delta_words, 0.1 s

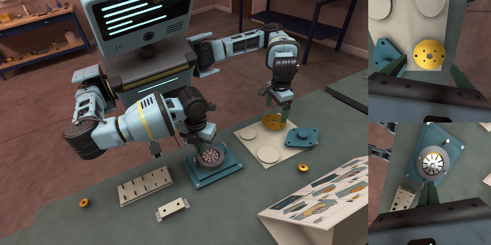R -32 544 450, 0 100 0, 90 0 -44, 2. L 297 598 661, 0 100 0, -17 0 99, 110. Base. Camera 676, -11 67 74, 99 16 0

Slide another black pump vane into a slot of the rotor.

R right 17 down 9 away 4 cw 4 close 2
